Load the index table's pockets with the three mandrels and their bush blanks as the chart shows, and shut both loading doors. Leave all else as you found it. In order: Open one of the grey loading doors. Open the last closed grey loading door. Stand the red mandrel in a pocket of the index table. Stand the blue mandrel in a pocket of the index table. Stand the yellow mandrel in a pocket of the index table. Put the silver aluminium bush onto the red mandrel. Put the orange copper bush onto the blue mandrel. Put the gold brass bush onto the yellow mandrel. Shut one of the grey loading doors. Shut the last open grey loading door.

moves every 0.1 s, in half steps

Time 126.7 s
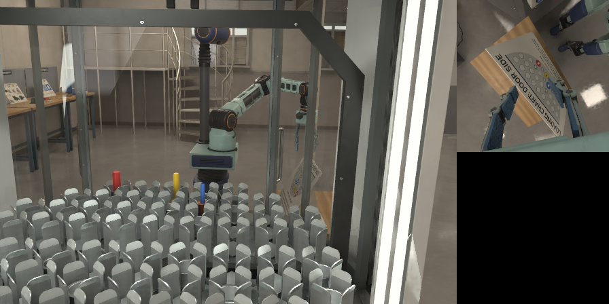C514 R596609724501600503407500537069e550539796

R546522599500512500500
R543522597500514500500e468534545
R539522600501514498500e469538543
R535522605500516500500
R529520604500518500500
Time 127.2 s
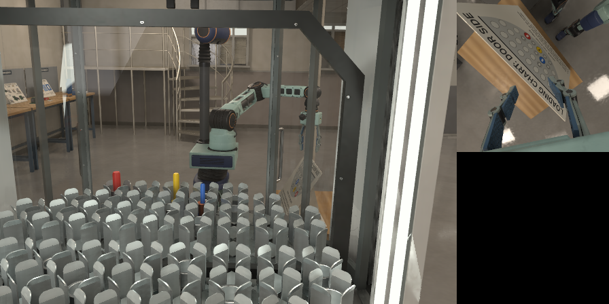C514 R606615752500600501413499550069e540549808

R523518606497518501500
R520518604497518501500e466534530
R518518608499520502500e470534526
R518520608499522502500e475526519
R519526606499520502500e482526516
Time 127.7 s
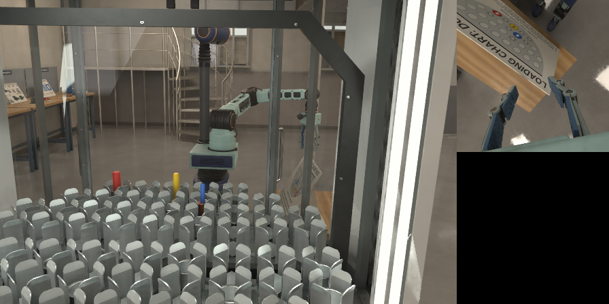C514 R611620781498600498424500565069e531558815

R517534601499520502500e488528512
R516550594499518502500e493534510
R514566584499516502500e498542508
R513584566500512500500e504546506
R512596550502508501500e503548504
